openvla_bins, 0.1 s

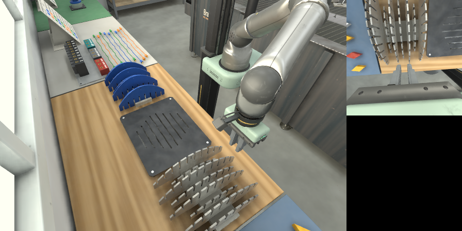R 187 86 557, 3 67 74, -51 -63 59, 16. Base. Camera 674, -2 -67 -74

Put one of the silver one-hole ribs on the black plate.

132 147 122 128 128 128 37 128 128 128
